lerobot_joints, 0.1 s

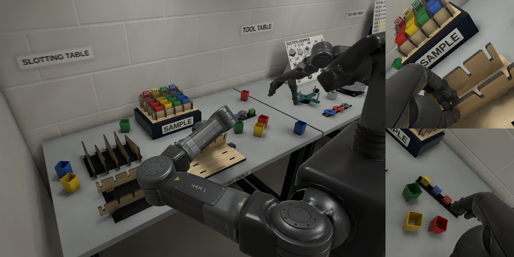R joints 7 112 14 120 95 -61 38, 424 -365 204, 0 0 -100, 100 0 0, 96, tips 15 -12 123, 21 106 124, 4 106 125, -13 107 122, -28 104 102. L joints 87 17 -81 100 39 -83 73, 542 -36 66, 14 -3 -99, -98 16 -14, 0, tips 15 -38 124, 24 -53 125, 6 -53 125, -10 -43 56, -22 -42 51. Torso joints 229. Base. Camera -41 518 634, 65 -55 -53, -65 -76 -1
{"right_j1.pos": 7.3, "right_j2.pos": 111.9, "right_j3.pos": 13.9, "right_j4.pos": 119.6, "right_j5.pos": 95.0, "right_j6.pos": -61.2, "right_j7.pos": 37.7, "right_grip.pos": 100, "right_thumb_x.pos": 14.9, "right_thumb_y.pos": -11.9, "right_thumb_z.pos": 123.1, "right_index_x.pos": 21.1, "right_index_y.pos": 105.6, "right_index_z.pos": 124.2, "right_middle_x.pos": 3.9, "right_middle_y.pos": 106.3, "right_middle_z.pos": 125.3, "right_ring_x.pos": -12.6, "right_ring_y.pos": 106.7, "right_ring_z.pos": 121.6, "right_little_x.pos": -28.2, "right_little_y.pos": 104.3, "right_little_z.pos": 102.2, "left_j1.pos": 86.6, "left_j2.pos": 16.8, "left_j3.pos": -81.0, "left_j4.pos": 100.3, "left_j5.pos": 39.4, "left_j6.pos": -82.8, "left_j7.pos": 72.6, "left_grip.pos": 0, "left_thumb_x.pos": 15.2, "left_thumb_y.pos": -38.2, "left_thumb_z.pos": 124.3, "left_index_x.pos": 24.2, "left_index_y.pos": -52.8, "left_index_z.pos": 125.4, "left_middle_x.pos": 6.2, "left_middle_y.pos": -52.6, "left_middle_z.pos": 124.7, "left_ring_x.pos": -10.0, "left_ring_y.pos": -42.8, "left_ring_z.pos": 56.1, "left_little_x.pos": -21.9, "left_little_y.pos": -41.7, "left_little_z.pos": 50.6, "t1.pos": 228.8, "forward.pos": 0.0, "left.pos": 0.0, "turn_left.pos": 0.0}

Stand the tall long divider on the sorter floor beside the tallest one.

{"right_j1.pos": 7.4, "right_j2.pos": 111.9, "right_j3.pos": 13.9, "right_j4.pos": 119.6, "right_j5.pos": 95.0, "right_j6.pos": -61.2, "right_j7.pos": 37.7, "right_grip.pos": 100, "right_thumb_x.pos": 14.9, "right_thumb_y.pos": -11.9, "right_thumb_z.pos": 123.1, "right_index_x.pos": 21.1, "right_index_y.pos": 105.6, "right_index_z.pos": 124.3, "right_middle_x.pos": 3.9, "right_middle_y.pos": 106.2, "right_middle_z.pos": 125.3, "right_ring_x.pos": -12.6, "right_ring_y.pos": 106.7, "right_ring_z.pos": 121.6, "right_little_x.pos": -28.2, "right_little_y.pos": 104.3, "right_little_z.pos": 102.2, "left_j1.pos": 87.1, "left_j2.pos": 15.5, "left_j3.pos": -80.5, "left_j4.pos": 95.5, "left_j5.pos": 44.3, "left_j6.pos": -82.2, "left_j7.pos": 69.4, "left_grip.pos": 0, "left_thumb_x.pos": 17.1, "left_thumb_y.pos": -60.9, "left_thumb_z.pos": 115.0, "left_index_x.pos": 20.7, "left_index_y.pos": -40.7, "left_index_z.pos": 120.6, "left_middle_x.pos": 5.5, "left_middle_y.pos": -43.8, "left_middle_z.pos": 120.0, "left_ring_x.pos": -10.2, "left_ring_y.pos": -42.2, "left_ring_z.pos": 56.0, "left_little_x.pos": -21.2, "left_little_y.pos": -40.9, "left_little_z.pos": 50.9, "t1.pos": 228.8, "forward.pos": 0.0, "left.pos": 0.1, "turn_left.pos": 0.0}
